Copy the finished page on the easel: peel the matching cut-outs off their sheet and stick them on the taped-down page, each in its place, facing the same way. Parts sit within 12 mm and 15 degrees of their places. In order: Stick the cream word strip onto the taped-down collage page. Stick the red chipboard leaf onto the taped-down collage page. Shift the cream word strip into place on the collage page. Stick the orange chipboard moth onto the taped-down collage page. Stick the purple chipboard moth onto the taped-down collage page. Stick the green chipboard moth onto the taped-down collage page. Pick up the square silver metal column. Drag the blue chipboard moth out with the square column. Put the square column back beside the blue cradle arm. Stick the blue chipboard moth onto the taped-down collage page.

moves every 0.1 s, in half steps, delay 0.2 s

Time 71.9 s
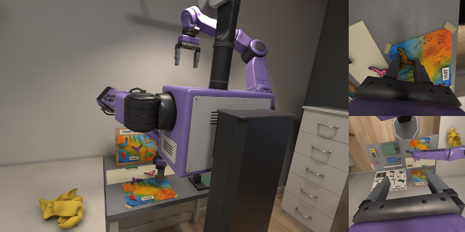C513 R514485464500600500411500455094e591463459 L492637458500600500490500401038e437529426

L498524501
L500520500
L499514498
L500510500
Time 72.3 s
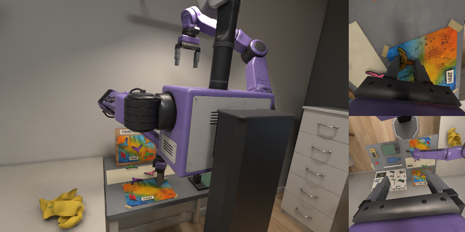C513 R514485464500600500411500455094e591463459 L492642458500600500488500401038e438531427

hold
hold
L500506500
L500504500500500500514
L500504500500500500511
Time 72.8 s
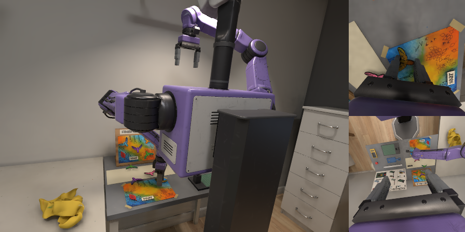C513 R514485464500600500411500455094e591463459 L492642458500600500488500401038e438531427

hold
hold
L500498500
hold
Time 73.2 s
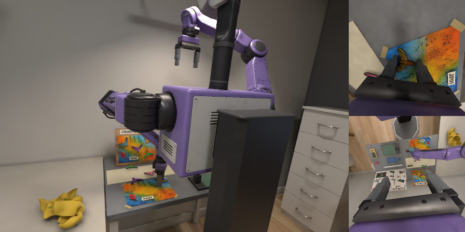C513 R514485464500600500411500455094e591463459 L492642458500600500488500401049e438532427

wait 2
L500480500500502500500e493492495
L497464500500508500512e488482492
L484454500500530500500e474470483
L469458501500556500500e470476478
L456468504500582500500e462478472
